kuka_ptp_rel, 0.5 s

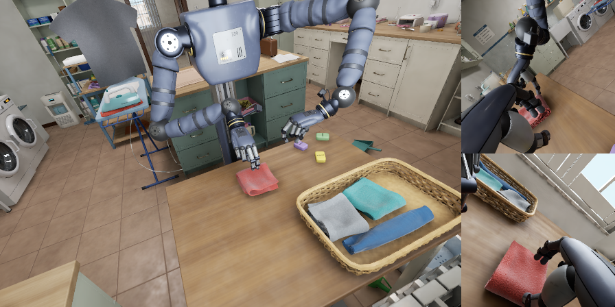R joints 16 28 -59 124 -18 -87 67, 433 -86 71, 22 -2 -97, 97 -7 22, 58, tips 15 10 124, 24 83 125, 6 83 125, -10 40 66, -21 39 59. L joints 99 34 -146 95 14 41 46, 421 91 102, -9 -36 -93, 24 90 -37, 29, tips 15 -25 124, 24 -69 126, 7 -69 125, -10 -40 66, -22 -39 59. Torso joints 817. Base. Camera 1017 -300 584, -78 19 -59, 34 93 -15

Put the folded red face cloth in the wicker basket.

R: PTP_REL {A1 -1.51, A2 0.34, A3 -1.28, A4 0.43, A5 -3.39, A6 0.65, A7 1.25}
R: GRIP(59.6)
L: PTP_REL {A1 0.06, A2 0.03, A3 -0.01, A4 0.13, A5 0.00, A6 -0.10, A7 -0.01}
L: GRIP(29.3)
